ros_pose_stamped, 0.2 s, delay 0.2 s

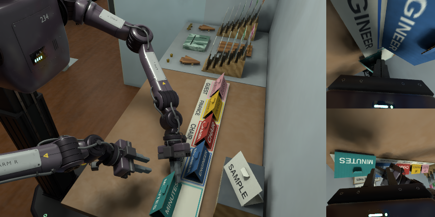R 517 -108 97, 62 43 -66, -50 86 9, 30. L 621 -94 44, 35 -73 -59, 86 0 51, 1. Base. Camera 729 -550 783, -24 71 -66, 94 33 0
right_pose: {position: {x: 0.5167, y: -0.1076, z: 0.0973}, orientation: {x: -0.220, y: 0.884, z: 0.147, w: 0.386}}
right_gripper: {position: 0.0303}
left_pose: {position: {x: 0.6213, y: -0.0939, z: 0.0440}, orientation: {x: 0.700, y: 0.552, z: -0.101, w: 0.442}}
left_gripper: {position: 0.0006}
base: {forward: 0.0000, left: 0.0000, turn_left: 0.000}

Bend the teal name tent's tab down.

right_pose: {position: {x: 0.5171, y: -0.1077, z: 0.0967}, orientation: {x: -0.220, y: 0.884, z: 0.147, w: 0.386}}
right_gripper: {position: 0.0801}
left_pose: {position: {x: 0.6220, y: -0.0931, z: 0.0417}, orientation: {x: 0.700, y: 0.552, z: -0.100, w: 0.441}}
left_gripper: {position: 0.0156}
